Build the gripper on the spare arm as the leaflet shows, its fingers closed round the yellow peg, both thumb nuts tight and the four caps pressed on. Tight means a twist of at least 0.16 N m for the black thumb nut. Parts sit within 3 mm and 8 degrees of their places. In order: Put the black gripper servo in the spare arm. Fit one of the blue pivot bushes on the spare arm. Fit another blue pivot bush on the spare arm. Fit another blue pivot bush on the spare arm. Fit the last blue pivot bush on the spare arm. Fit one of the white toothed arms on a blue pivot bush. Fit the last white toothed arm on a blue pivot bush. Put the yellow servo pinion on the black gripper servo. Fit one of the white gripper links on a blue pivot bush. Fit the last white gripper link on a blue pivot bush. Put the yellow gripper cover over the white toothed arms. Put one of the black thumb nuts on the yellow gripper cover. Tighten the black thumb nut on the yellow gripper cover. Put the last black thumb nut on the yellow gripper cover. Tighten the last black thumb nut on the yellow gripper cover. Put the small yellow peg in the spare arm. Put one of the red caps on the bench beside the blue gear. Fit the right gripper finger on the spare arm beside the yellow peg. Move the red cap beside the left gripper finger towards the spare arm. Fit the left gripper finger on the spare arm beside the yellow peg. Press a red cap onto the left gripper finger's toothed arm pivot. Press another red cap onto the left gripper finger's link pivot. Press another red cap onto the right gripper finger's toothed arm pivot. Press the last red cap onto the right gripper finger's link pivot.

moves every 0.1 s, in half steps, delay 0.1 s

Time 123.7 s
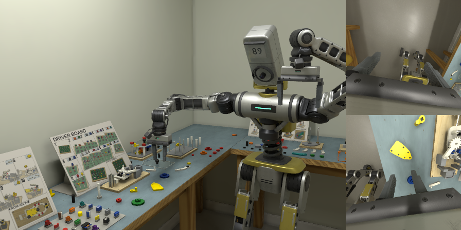C511 R485633618500600500406500535039e502574688 L604552511500600500421500561110e668530521

R514500494
R505500497
R500500500500500500500
R500500500
B500500499
B494500491
B483500476
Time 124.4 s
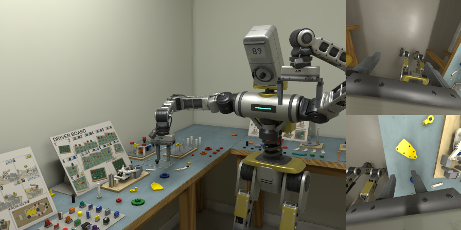C511 R487633617500600500406500534039e503574689 L604552511500600500421500561110e667530521

R501498504 L501498504 B472501460
R500498506 B463502447
R501500504 B457502438
L499500502 B454503434
B455503435
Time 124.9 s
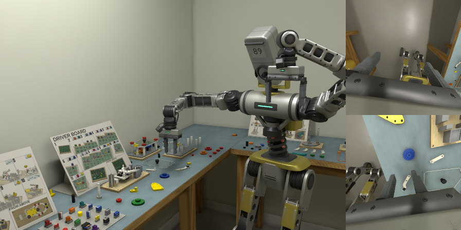C511 R500633656500600500414500551039e533574727 L595552530500600500434500575110e658530529

B459502441
B466502451
R499500498 B476501464
L499502496 B487501479
R497500495
